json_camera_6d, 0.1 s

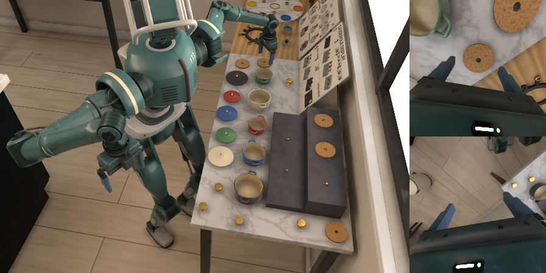R -233 113 1052, -1 66 75, 68 -55 49, 110. L 329 -430 1941, 0 66 75, -42 -69 60, 98. Base. Camera 1216, 1 -66 -75
{"right": {"position": [-0.233, 0.113, 1.052], "rotation": [-0.733, -0.515, 0.445, 0.681, -0.547, 0.487], "gripper": 0.110}, "left": {"position": [0.329, -0.430, 1.941], "rotation": [-0.909, 0.311, -0.278, -0.417, -0.686, 0.597], "gripper": 0.098}, "base": [0.000, 0.000, 0.000]}

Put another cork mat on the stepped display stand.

{"right": {"position": [-0.233, 0.112, 1.052], "rotation": [-0.733, -0.515, 0.445, 0.681, -0.547, 0.488], "gripper": 0.110}, "left": {"position": [0.329, -0.421, 1.952], "rotation": [-0.909, 0.310, -0.277, -0.416, -0.685, 0.598], "gripper": 0.098}, "base": [0.000, 0.000, 0.000]}
